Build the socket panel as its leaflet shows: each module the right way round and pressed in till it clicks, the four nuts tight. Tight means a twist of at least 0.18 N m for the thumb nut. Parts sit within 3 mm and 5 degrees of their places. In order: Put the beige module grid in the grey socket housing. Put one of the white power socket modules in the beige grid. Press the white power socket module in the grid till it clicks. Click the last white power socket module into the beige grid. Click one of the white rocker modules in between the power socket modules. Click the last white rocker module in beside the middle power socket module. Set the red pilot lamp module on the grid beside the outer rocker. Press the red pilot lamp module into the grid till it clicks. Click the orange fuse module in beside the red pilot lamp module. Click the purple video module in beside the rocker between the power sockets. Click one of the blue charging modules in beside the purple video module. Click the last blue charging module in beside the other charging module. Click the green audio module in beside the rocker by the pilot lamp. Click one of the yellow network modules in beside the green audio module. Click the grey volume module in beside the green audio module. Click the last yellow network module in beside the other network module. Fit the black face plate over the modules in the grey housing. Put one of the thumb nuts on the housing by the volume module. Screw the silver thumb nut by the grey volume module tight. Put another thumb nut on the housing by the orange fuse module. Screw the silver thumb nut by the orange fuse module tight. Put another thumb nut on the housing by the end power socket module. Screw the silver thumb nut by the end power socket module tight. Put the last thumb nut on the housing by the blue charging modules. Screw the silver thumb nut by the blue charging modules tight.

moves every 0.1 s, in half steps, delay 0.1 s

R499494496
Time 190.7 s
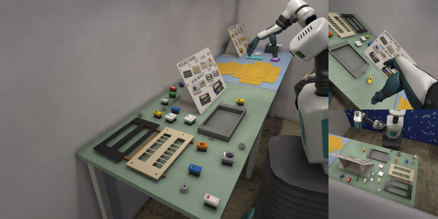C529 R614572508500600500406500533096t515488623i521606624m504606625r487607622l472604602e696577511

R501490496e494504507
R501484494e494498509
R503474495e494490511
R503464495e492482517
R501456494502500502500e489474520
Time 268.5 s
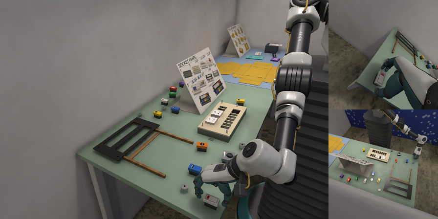C529 R529641360500600500414500551062t515508624i524585626m506585625r490540566l478539560e598567408

hold
Rt500505500i500495500m500495500
hold
Rt500505500m500495500
Rt500504500i500495500m500495500
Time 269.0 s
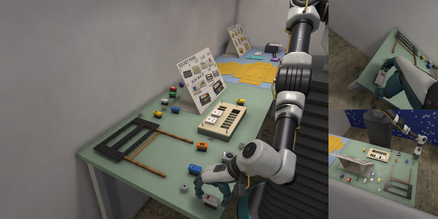C529 R529642360500600500414500551055t515512624i524581626m506582625r490540566l478539560e598567408

Rt500504500i500495500m500495500
Rt500504500i500495500m500495500
Rt500504500i500494500m500495500
Rt500504500i500494500m500495500
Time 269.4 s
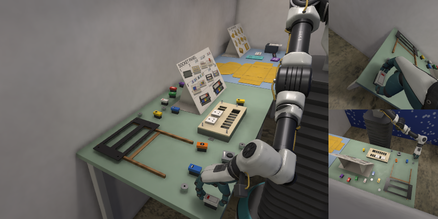C529 R529642360500600500414500551045t515516625i524576626m506576625r490540566l478539560e598567408

Rt500501500i500499500m500499500
Rt501512498i499495499m500496498r500500499l501500499
Rt502524495i498490498m500491497r500500497l501500497
Rt502531491i498485496m499486495
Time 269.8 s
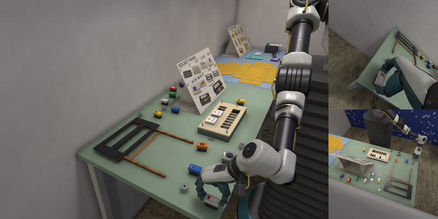C529 R529642360500600500414500551042t515517625i524574626m506574625r490540566l479539560e598567408

Rr500500497l501500497
Rt502530492i499483496m499484496r500500497l500500498
R502488500m500484495l500500498
R504476501r500500497l500500498
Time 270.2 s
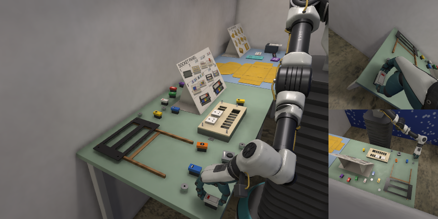C529 R529642360500600500414500551039t515519624i523573625m506573625r490540562l479539556e598567408

R504462501
R506452501t503531491m499485495r500501497l500501498
R503444507
R504444519
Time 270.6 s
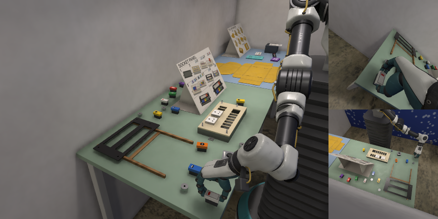C529 R529636360500600500414500551039t515519624i524573625m507573625r490540559l479540554e600570409

R503454542r499501498l500501498
R506472567
R506488583500502502500
R509494588r500502499l500501499
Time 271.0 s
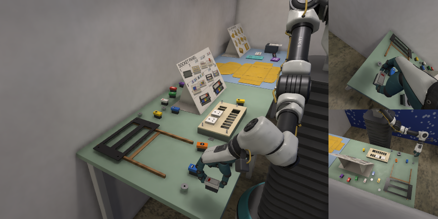C529 R529628367500600499414500551039t515519624i524573625m506573625r490541557l478541552e604578416

R509492588
R507492588500500502500
R507494590
R507496588500502502500
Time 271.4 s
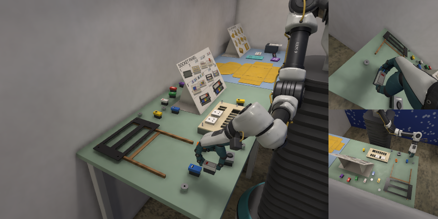C529 R530627384498600499414499551039t515519624i524573625m506573625r490543556l478542551e609589429

R507496588
R509496590498502500500
R509494588
R509492588500502502500
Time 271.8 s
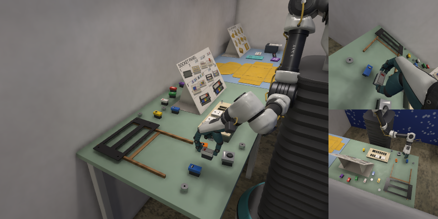C529 R532627402498600497415499552039t515519624i524573625m506573625r490543556l478542551e612596443

R510492586
R508494586500502502500
R510494584
R516496585
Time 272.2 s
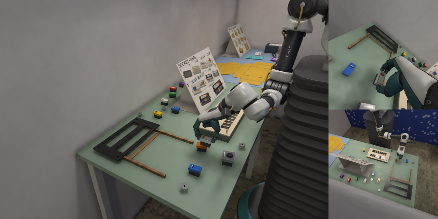C529 R533626419497600497415499553039t515519624i524573625m506573625r490543556l478542551e613599460

R525498583
R533500581
R536500580
R538502580
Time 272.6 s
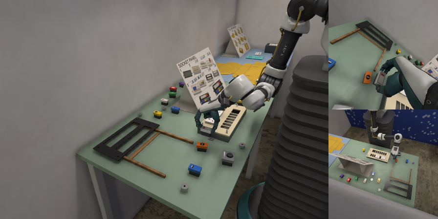C529 R537626435497600496415499553039t515519624i524573625m506573625r490543556l478542551e615599479

R535500582
R535500582500500500500
R536498580
R533500573
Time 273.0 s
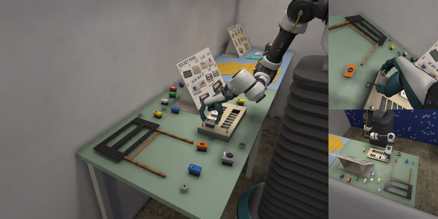C529 R544626451496600496415499553039t515519624i524573625m506573625r490543556l478542551e617593502

R528500568
R525502561
R523500552
R523500546
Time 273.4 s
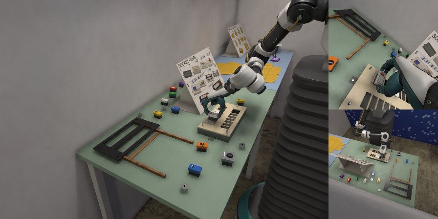C529 R550627465496600496415499553039t515519624i524573625m506573625r490543556l478542551e614578523

R520500539
R519502533
R515508524
R508516512
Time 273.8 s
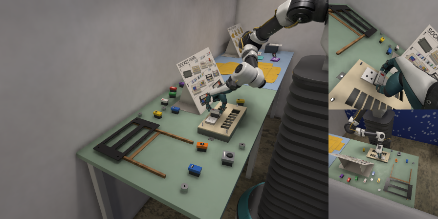C529 R554627474496600496415499553039t515519624i524573625m506573625r490543556l478542551e608562535

R503522503
R502520498
R503514497
hold
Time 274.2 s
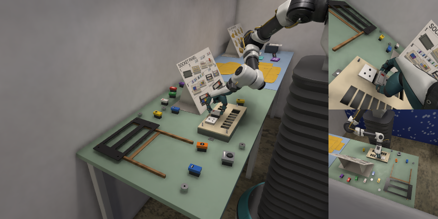C529 R555631476497600496415499553039t515519624i524573625m506573625r490543556l478542551e612563535

hold
hold
hold
R498498498502502498500
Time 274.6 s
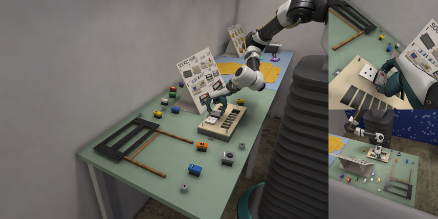C529 R555632476496600496415499553039t515519624i524573625m506573625r490543556l478542551e613565534

R495500497
R493500494504502499500
R493500494504502499500
hold
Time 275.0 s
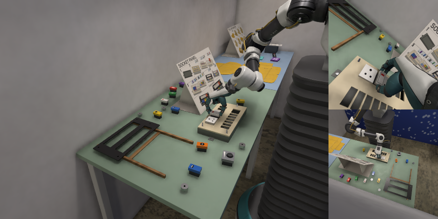C529 R554632476497600498416499554039t515519624i524572625m506573625r490543556l478542551e612566534

hold
hold
hold
hold
hold
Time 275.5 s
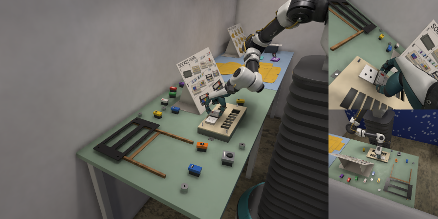C529 R554632476498600499416499555039t515519624i524572625m506573625r490543556l478542551e613567533

R499498496
R499498494
hold
hold
hold
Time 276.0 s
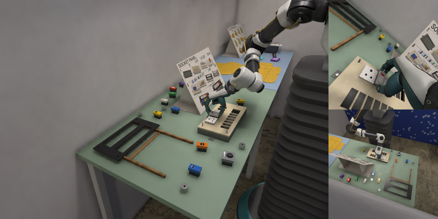C529 R554632476498600499416499555039t515519624i524572625m506573625r490543556l478542551e613568532

R501500496
R500502498498500500500
R500504498
R500506498
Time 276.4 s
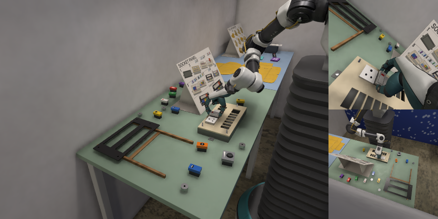C529 R554633476498600498416499554039t515519624i524573625m506573625r490543556l478542551e613568532

R501506496
R501506496t504531491
R500506498
R500508498
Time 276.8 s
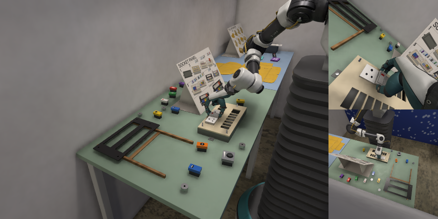C529 R554634476498600498416499554039t515519624i524573625m506573625r490543556l478542551e614568532

R501496496
hold
hold
hold
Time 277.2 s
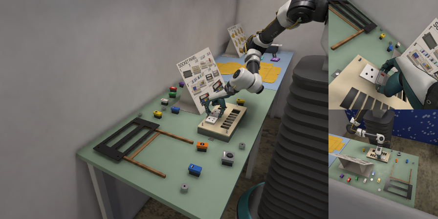C529 R554634476498600498416500554039t516519624i524573625m506573625r490543556l478542551e614568532

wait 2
R500498498
R500500498498498500500
R500500498498498502500
R500500498498498502500
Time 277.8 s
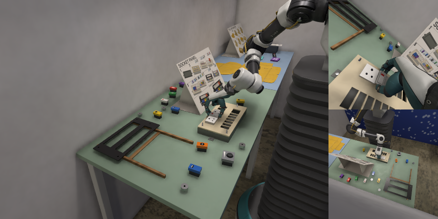C529 R554634476498600497416500554039t516519624i524573625m506573625r490543556l478542551e614568532

R500502498498498502500
R500502498
R500504498
R500506498
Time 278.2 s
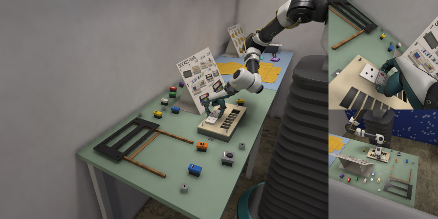C529 R554635476497600496415500553039t516519624i524573625m506573625r490543556l478542551e613566533

hold
hold
hold
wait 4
R501504496
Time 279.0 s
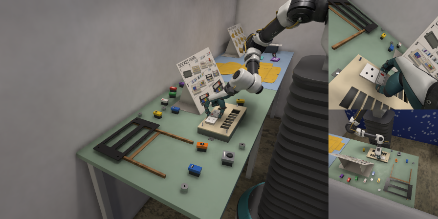C529 R554636476497600496415500553039t516519624i524573625m506573625r490543556l478542551e614567533

hold
R501506496
hold
R500506498
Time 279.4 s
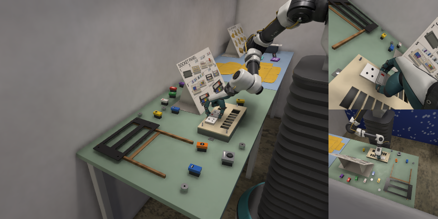C529 R554636476497600496415500553039t516519624i524573625m506573625r490543556l478542551e614567533

R502508498
hold
R502510498
R500510498t502531491i497483496m500486496
